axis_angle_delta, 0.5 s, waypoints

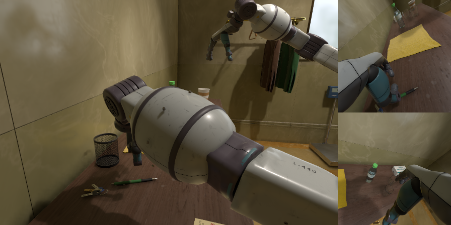R 785 128 357, 0 0 -100, 100 0 0, 119, tips 21 -14 152, 30 130 154, 6 130 155. L 552 729 65, 1 0 -100, -93 37 -1, 13, tips 24 -34 133, 26 -81 135, 8 -54 93. Camera 22 978 387, 79 -55 -28, -57 -82 0

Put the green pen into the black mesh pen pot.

right position: 0.0 0.0 0.0
left position: 0.0 4.8 -4.5; rotation: 0.17 -0.48 0.86 0.4; gripper: 1.3; thumb: 0.0 0.0 0.0; index: 0.0 0.0 0.0; middle: 0.0 0.0 0.0
